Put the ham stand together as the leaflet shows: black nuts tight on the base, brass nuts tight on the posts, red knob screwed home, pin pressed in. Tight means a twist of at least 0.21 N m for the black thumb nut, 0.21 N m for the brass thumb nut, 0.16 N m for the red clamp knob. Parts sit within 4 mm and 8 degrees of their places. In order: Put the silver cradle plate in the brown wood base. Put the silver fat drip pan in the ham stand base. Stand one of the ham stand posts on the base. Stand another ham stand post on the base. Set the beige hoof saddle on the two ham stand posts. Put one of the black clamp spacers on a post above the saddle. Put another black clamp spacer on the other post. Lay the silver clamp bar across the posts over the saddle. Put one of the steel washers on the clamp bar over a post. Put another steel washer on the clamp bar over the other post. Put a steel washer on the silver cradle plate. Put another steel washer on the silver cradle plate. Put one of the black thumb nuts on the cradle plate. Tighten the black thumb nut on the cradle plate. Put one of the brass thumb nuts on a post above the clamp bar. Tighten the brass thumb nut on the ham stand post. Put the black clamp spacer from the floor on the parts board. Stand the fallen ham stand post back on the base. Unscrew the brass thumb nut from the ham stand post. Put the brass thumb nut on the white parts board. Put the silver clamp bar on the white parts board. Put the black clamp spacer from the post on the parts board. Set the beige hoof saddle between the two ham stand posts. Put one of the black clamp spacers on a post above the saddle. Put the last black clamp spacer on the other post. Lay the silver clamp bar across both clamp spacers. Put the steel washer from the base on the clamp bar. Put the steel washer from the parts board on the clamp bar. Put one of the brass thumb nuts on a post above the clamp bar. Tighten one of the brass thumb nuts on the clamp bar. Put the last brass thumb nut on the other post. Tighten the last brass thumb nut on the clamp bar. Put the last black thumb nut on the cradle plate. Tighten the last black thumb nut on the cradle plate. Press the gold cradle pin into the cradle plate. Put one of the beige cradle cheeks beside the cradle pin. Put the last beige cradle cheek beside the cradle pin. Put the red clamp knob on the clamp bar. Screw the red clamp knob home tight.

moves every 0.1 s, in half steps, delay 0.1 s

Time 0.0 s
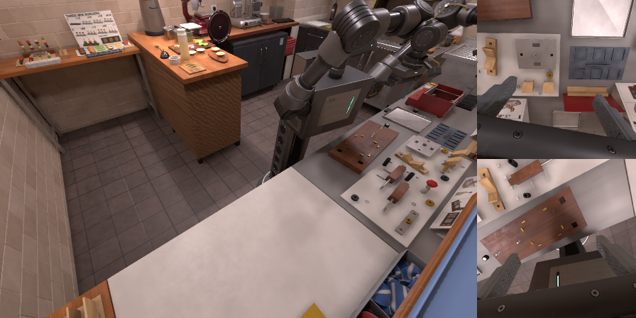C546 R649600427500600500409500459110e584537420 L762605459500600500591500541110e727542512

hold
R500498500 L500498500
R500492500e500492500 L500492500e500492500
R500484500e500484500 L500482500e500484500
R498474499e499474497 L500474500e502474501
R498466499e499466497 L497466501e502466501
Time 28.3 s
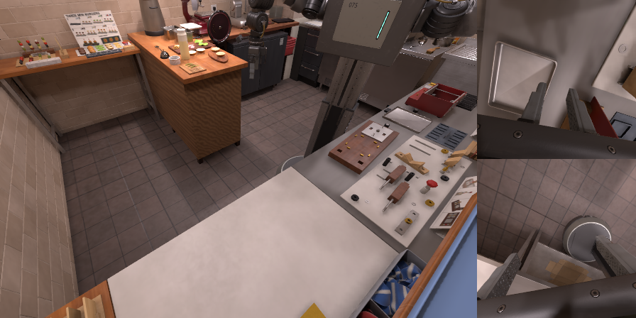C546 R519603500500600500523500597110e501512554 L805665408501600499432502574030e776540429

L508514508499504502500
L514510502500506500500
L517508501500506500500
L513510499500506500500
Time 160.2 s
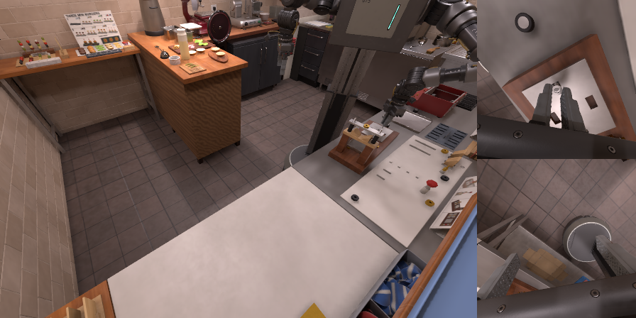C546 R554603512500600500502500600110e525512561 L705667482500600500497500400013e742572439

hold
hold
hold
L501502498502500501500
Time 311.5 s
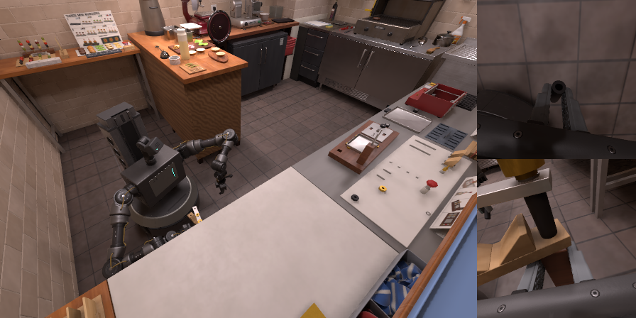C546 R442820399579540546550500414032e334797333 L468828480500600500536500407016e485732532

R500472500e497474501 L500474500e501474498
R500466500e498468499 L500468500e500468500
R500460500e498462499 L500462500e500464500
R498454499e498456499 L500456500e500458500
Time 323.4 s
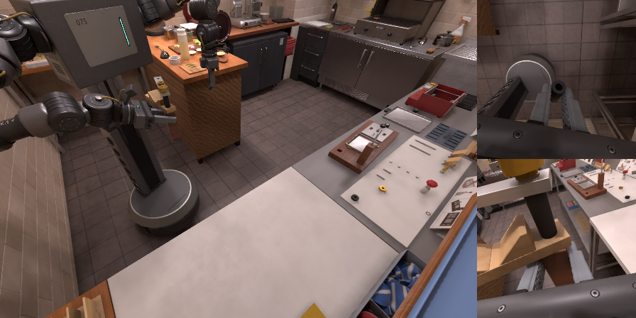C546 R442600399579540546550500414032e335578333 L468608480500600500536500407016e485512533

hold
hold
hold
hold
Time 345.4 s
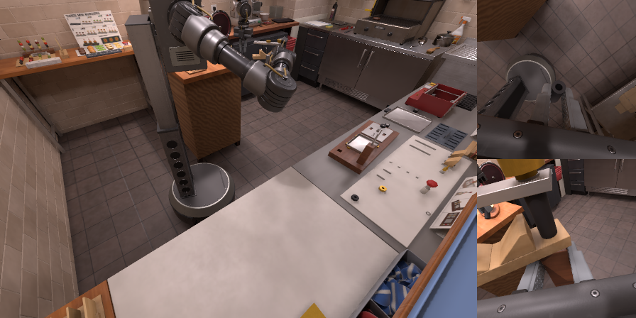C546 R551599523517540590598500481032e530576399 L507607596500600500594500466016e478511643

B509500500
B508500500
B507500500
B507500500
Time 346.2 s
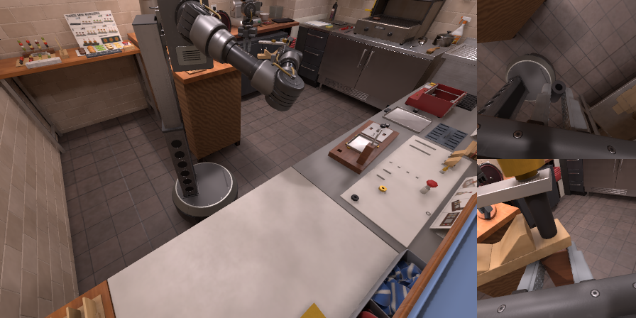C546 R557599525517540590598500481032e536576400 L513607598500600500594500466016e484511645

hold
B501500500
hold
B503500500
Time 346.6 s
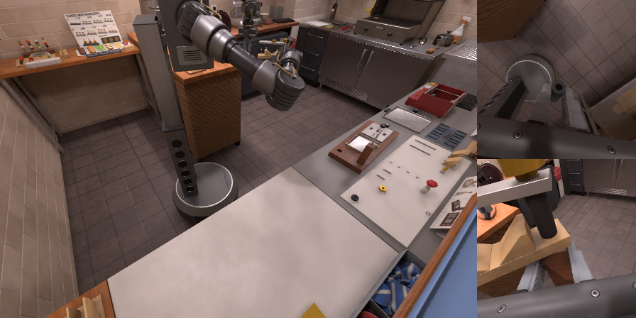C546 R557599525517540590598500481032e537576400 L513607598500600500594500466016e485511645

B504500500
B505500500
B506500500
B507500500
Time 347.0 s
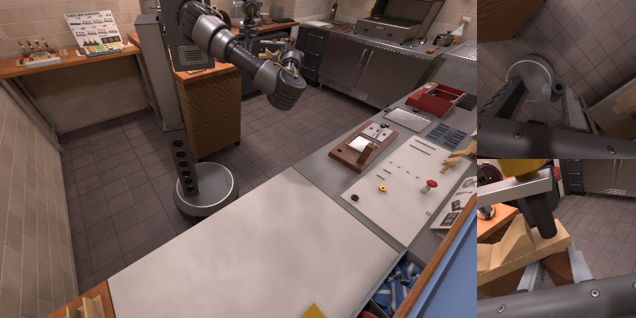C546 R559599526517540590598500481032e538576401 L515607598500600500594500466016e486511645

B508500500
B508500500
B509500500
B510500500
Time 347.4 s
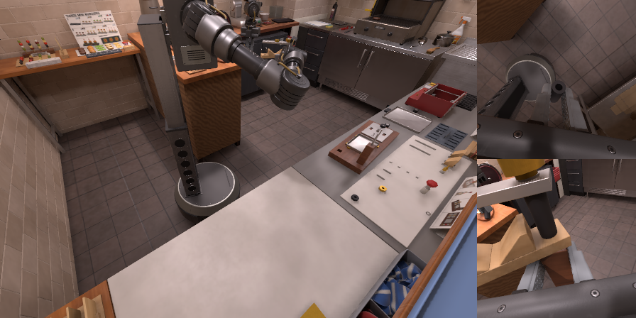C546 R562599526517540590598500481032e541576402 L518607599500600500594500466016e489511646

B511500500
B511500500
B511500500
B511500500
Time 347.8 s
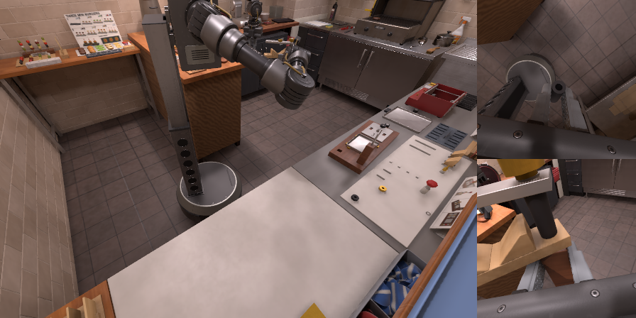C546 R566599528517540590598500481032e545576403 L522607600500600500594500466016e493511647

B511500500
B511500500
B511500500
B510500500
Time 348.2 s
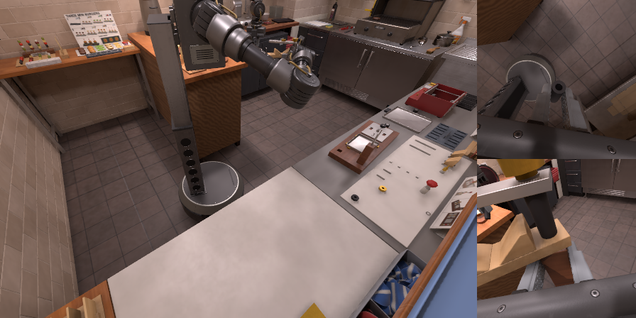C546 R570599529517540590598500481032e550576404 L526607601500600500594500466016e498511648

B510500500
B509500500
B509500500
B508500500
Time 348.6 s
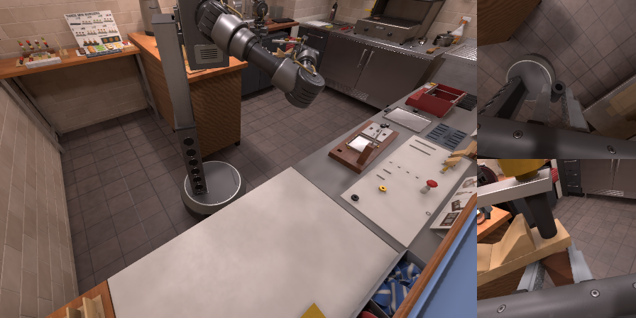C546 R574599530517540590598500481032e554576405 L530607602500600500594500466016e502511649

B507500500
B506500500
B505500500
B504500500
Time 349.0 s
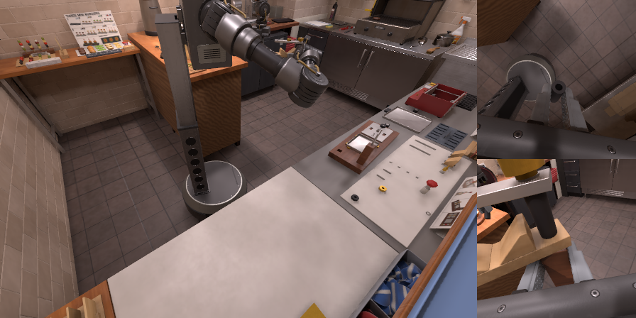C546 R577599531517540590598500481032e557576406 L533607603500600500594500466016e504511650

hold
hold
B501500500
B503500500
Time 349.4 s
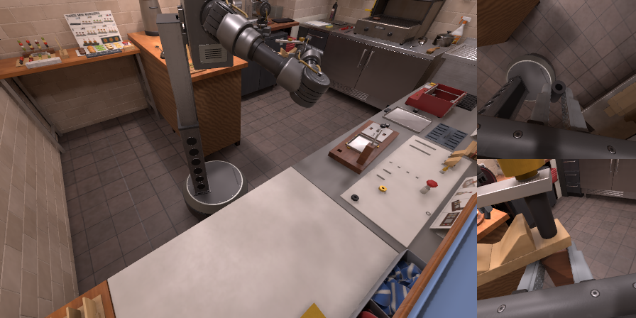C546 R578599531517540590598500481032e558576406 L534607603500600500594500466016e505511651

B506500500
B508500500
B509500500
B508500500
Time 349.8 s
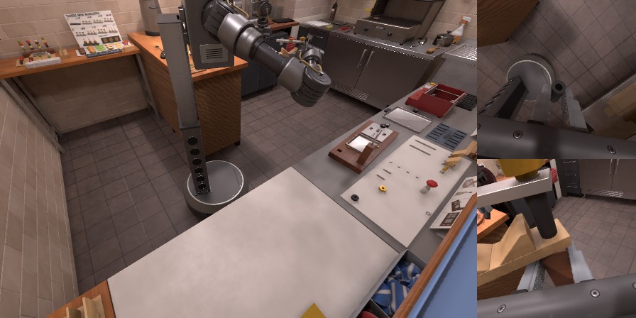C546 R580599531517540590598500481032e560576407 L536607604500600500594500466016e508511651

B506500500
hold
hold
B501500500
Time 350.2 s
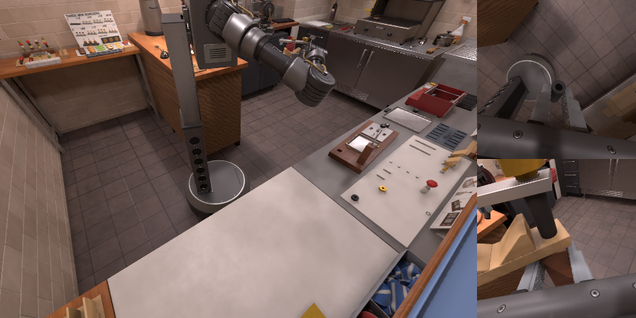C546 R583599532517540590598500481032e562576407 L539607605500600500594500466016e510511652

hold
hold
B501500500
B502500500
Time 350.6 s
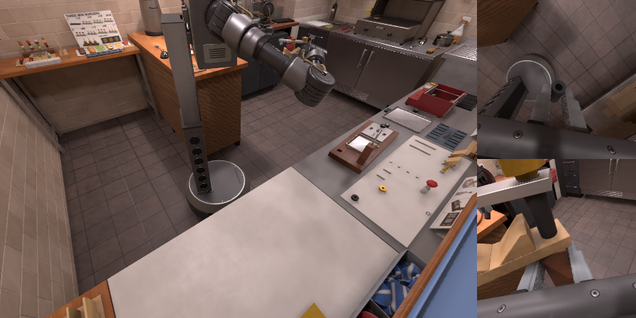C546 R583599532517540590598500481032e562576407 L539607605500600500594500466016e510511652

B503500500
B503500500
B503500500
B503500500
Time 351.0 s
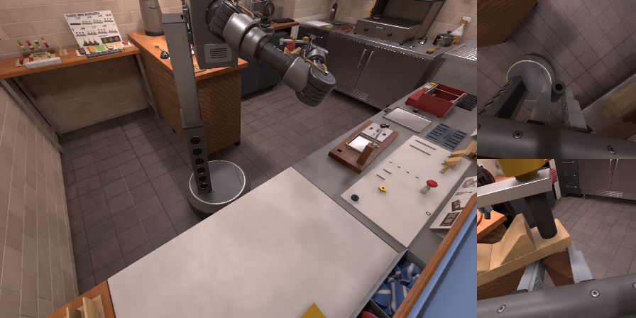C546 R584599532517540590598500481032e563576408 L540607605500600500594500466016e511511652

B504500500
B504500500
B504500500
B504500500
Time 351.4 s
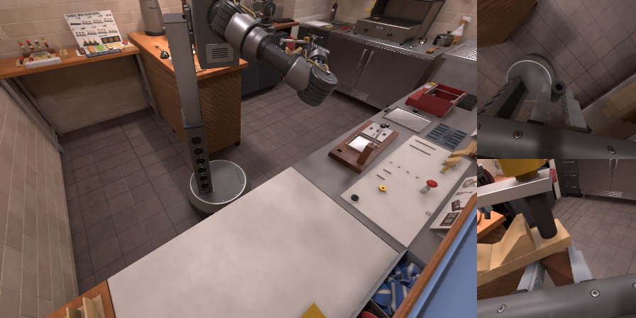C546 R585599533517540590598500481032e565576408 L541607605500600500594500466016e513511652

B505500500
B505500500
B505500500
B505500500
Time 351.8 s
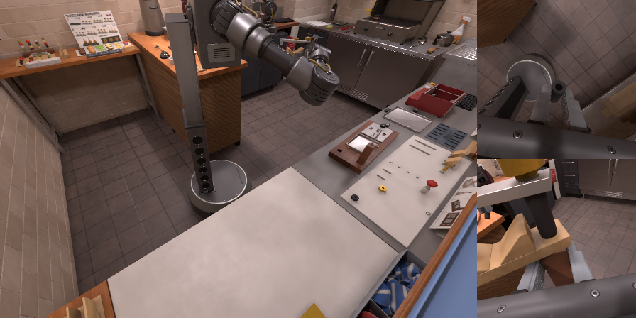C546 R587599533517540590598500481032e567576409 L543607606500600500594500466016e514511653

B506500500
B506500500
B506500500
B505500500
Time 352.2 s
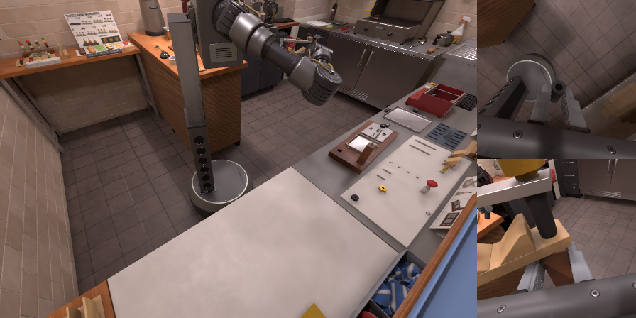C546 R589599534517540590598500481032e569576409 L545607606500600500594500466016e517511654

B505500500
B506500500
B506500500
B506500500
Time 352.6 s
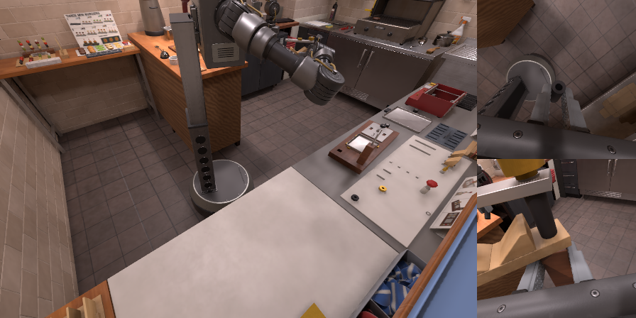C546 R591599535517540590598500481032e571576410 L547607607500600500594500466016e519511654

B505500500
B505500500
B505500500
B506500500
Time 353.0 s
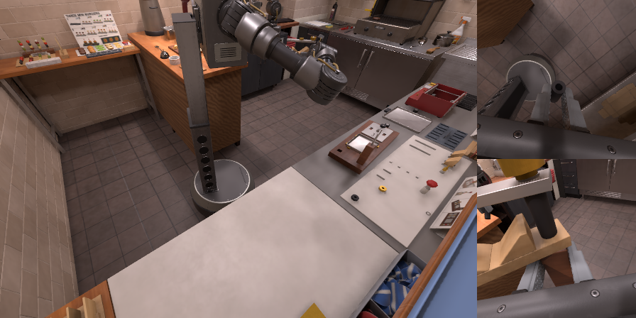C546 R594599535517540590598500481032e573576410 L550607608500600500594500466016e521511655

B505500500
B505500500
B505500500
B505500500
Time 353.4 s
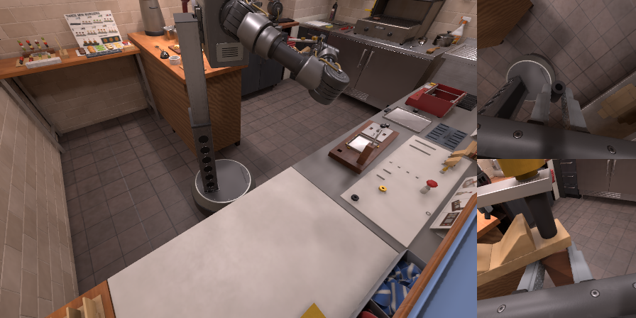C546 R596599536517540590598500481032e575576411 L552607608500600500594500466016e523511655

B504500500
B504500500
B503500500
B503500500
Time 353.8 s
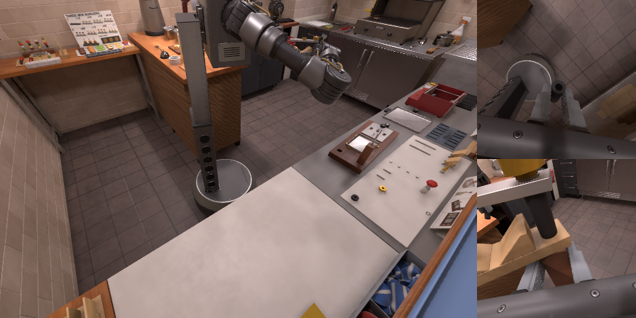C546 R598599536517540590598500481032e577576411 L554607609500600500594500466016e525511656

B503500500
B503500500
hold
B502500500
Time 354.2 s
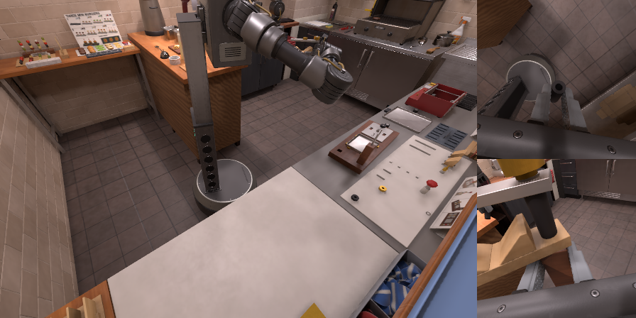C546 R599599537517540590598500481032e578576412 L555607609500600500594500466016e526511656

hold
hold
B501500500
hold
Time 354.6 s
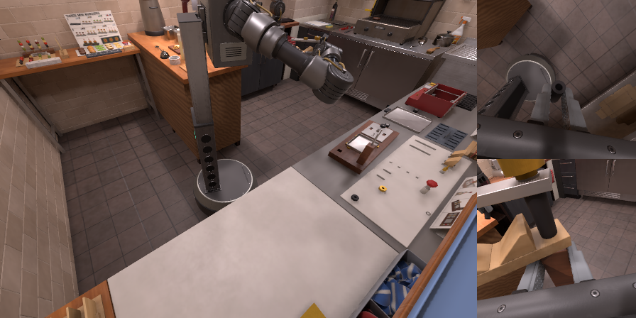C546 R599599537517540590598500481032e579576412 L555607609500600500594500466016e527511656

B501500500
B503500500
B506500500
B509500500
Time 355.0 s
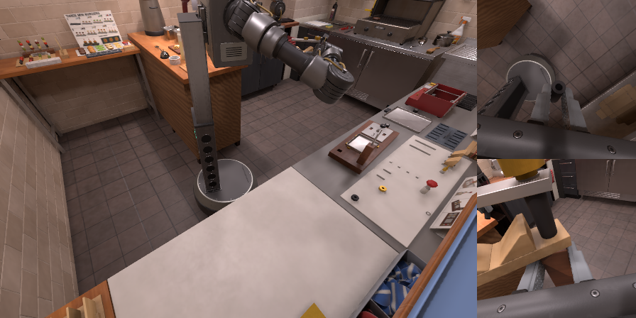C546 R600599537517540590598500481032e579576412 L556607609500600500594500466016e527511656

B509500500
B508500500
hold
hold
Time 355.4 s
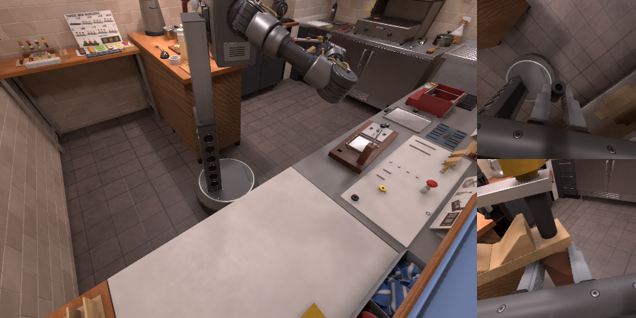C546 R604599538517540590598500481032e583576413 L560607610500600500594500466016e531511657

B500500500
hold
B501500500
B502500500
